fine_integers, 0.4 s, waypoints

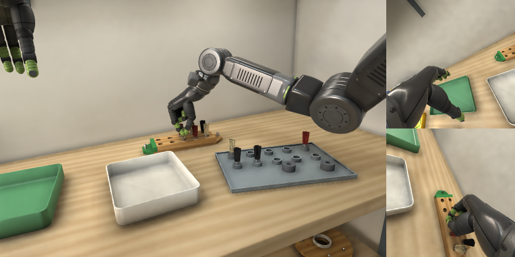R 597 -249 55, 0 0 -100, 95 30 0, 0, tips 11 41 122, 19 47 123, 7 45 62, -10 44 55, -22 42 51. L 580 109 288, 0 0 -100, -98 22 0, 96, tips 15 12 123, 21 -106 124, 4 -106 125, -13 -107 122, -28 -104 102. Camera 62 254 322, 66 -67 -33, -73 -68 -7
59683,-24902,5542,18518,25342,-51,0,1134,4123,12163,1862,4743,12255,690,4488,6223,-1016,4370,5529,-2195,4183,5067,57975,10928,28769,-19672,24475,-29,9600,1504,1196,12310,2111,-10563,12425,398,-10617,12531,-1255,-10692,12153,-2813,-10436,10223

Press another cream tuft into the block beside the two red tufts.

59794,-24908,5771,18525,25380,-78,0,1487,4012,12376,1679,5085,12461,591,4386,7383,-1015,4070,6615,-2124,3884,6004,57979,10926,28764,-19747,24414,84,9600,1502,1195,12310,2112,-10562,12425,398,-10616,12531,-1257,-10692,12153,-2814,-10435,10223
